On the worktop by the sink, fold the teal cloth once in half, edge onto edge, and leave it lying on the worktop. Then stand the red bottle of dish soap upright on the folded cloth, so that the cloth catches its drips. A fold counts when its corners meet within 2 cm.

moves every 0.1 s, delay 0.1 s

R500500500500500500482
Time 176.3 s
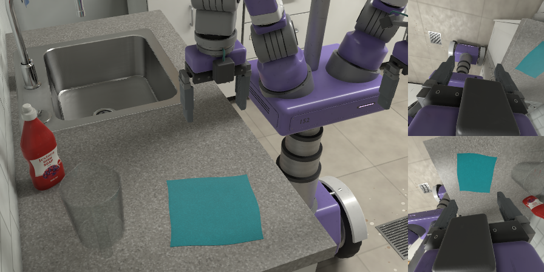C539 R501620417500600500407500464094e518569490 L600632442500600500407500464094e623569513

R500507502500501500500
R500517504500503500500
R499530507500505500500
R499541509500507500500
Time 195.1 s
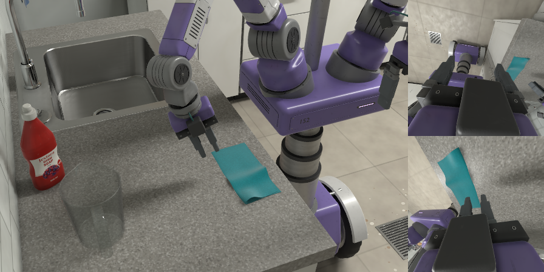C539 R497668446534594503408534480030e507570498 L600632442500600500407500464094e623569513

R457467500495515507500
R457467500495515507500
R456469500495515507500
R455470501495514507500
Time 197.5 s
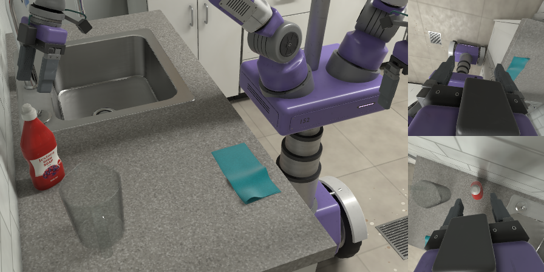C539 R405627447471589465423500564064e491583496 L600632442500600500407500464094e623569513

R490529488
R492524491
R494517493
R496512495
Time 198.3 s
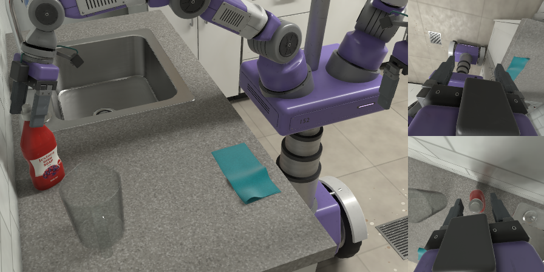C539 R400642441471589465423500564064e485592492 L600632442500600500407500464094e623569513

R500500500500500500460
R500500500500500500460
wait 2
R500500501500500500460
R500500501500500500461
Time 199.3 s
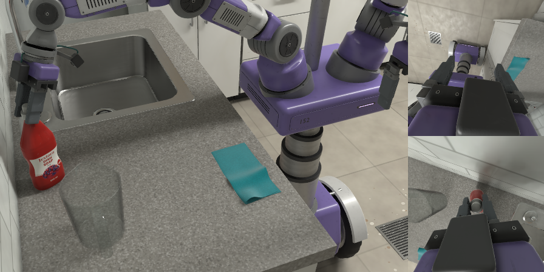C539 R400642441471589465423500564030e485591492 L600632442500600500407500464094e623569513

hold
hold
R503488501
R509478501
R524474501
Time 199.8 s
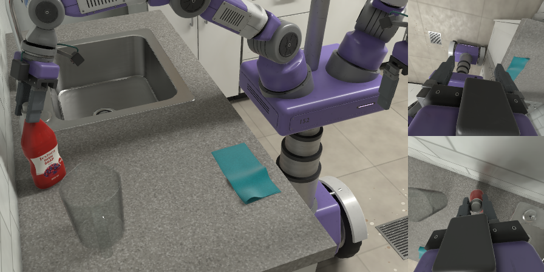C539 R401640441471589466423500564030e486591492 L600632442500600500407500464094e623569513

R542479503
R553486504
R555493504
R554498504
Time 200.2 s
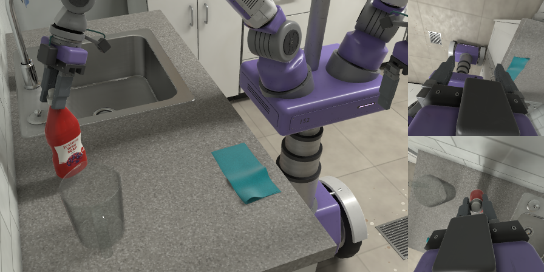C539 R418633442470589465423499564030e499575498 L600632442500600500407500464094e623569513

R555499504
R556498504
R555497504
R554498504
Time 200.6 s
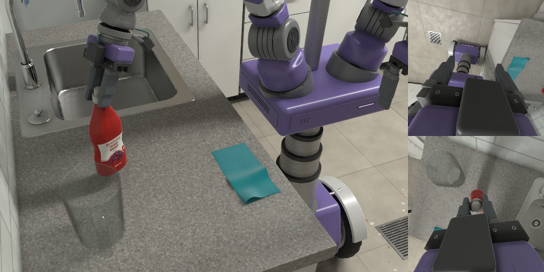C539 R442633443470589465423499564030e512564511 L600632442500600500407500464094e623569513

R554498503e523490527
R555498503
R555498504
R555498504
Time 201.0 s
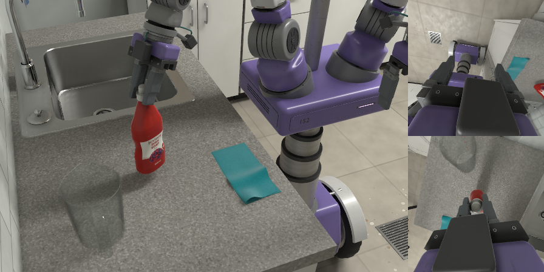C539 R465633445470589465423499564030e522559524 L600632442500600500407500464094e623569513

R554498504
R554498504
R555499504
R555499504
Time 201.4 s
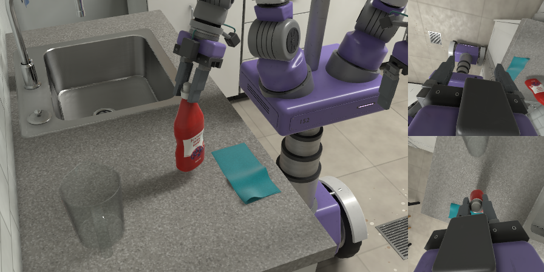C539 R489633447471589465423500564030e531558533 L600632442500600500407500464094e623569513

R554499504
R553500503
R549504503
R536512502
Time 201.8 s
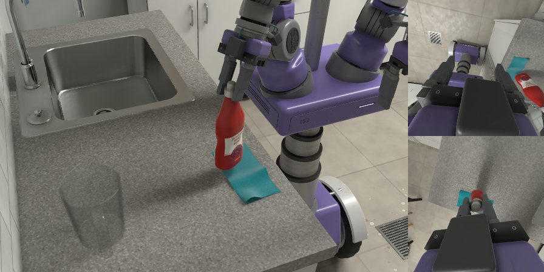C539 R512634448471589465423500564030e539558539 L600632442500600500407500464094e623569513

R521518501e508499494
R509517500
R503511500
R501505501
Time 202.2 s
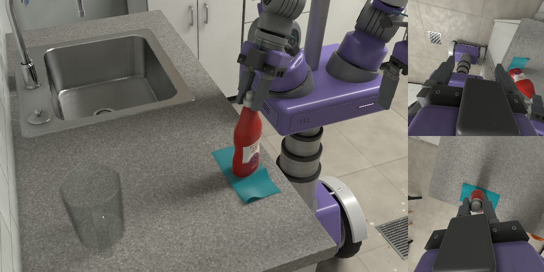C539 R520641449471589465423500564030e542558538 L600632442500600500407500464094e623569513

hold
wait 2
R500500500500500500524
hold
hold
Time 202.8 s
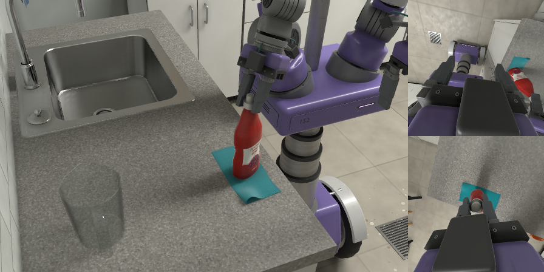C539 R520642449471589465423500564030e542557537 L600632442500600500407500464094e623569513

hold
hold
hold
R500499500
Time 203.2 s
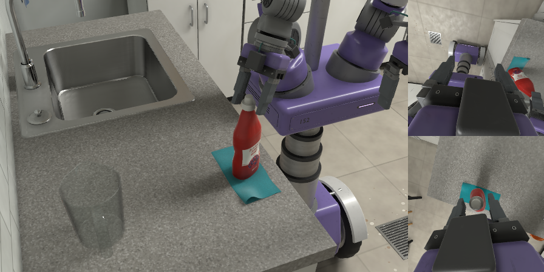C539 R520642449471589465423500564054e542557537 L600632442500600500407500464094e623569513

R502493503
R505485506
R508475510
R510469512
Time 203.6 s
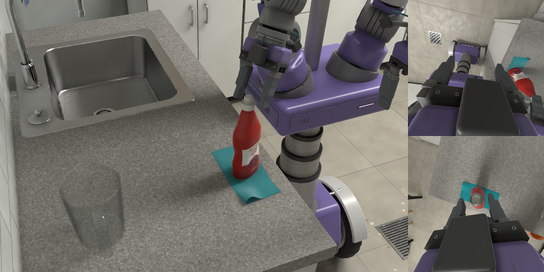C539 R521637451471589465423500564054e543558540 L600632442500600500407500464094e623569513

R511468513
R510470512
R508476509
R505483506
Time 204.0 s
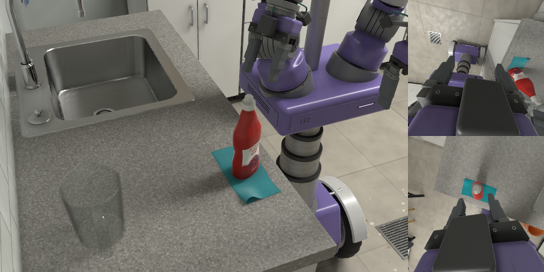C539 R526624456471589465423500564054e545560550 L600632442500600500407500464094e623569513

R503491503
hold
hold
hold
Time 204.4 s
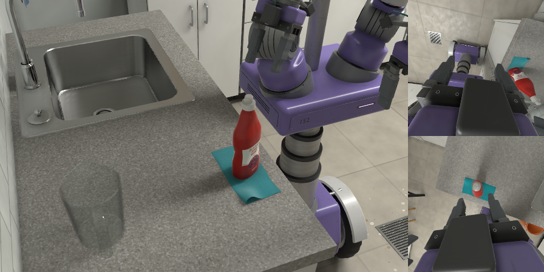C539 R527620457471589465423500564054e545561553 L600632442500600500407500464094e623569513

hold
hold
hold
hold
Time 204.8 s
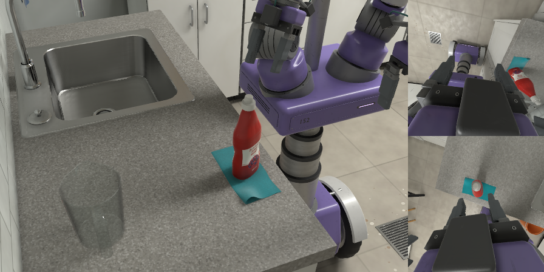C539 R527620457471589465423500564054e545561552 L600632442500600500407500464094e623569513

hold
hold
hold
hold
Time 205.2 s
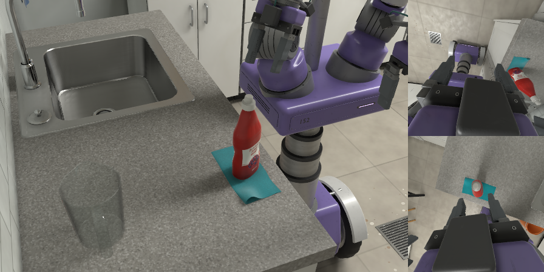C539 R527620457471589465423500564054e545561552 L600632442500600500407500464094e623569513

done
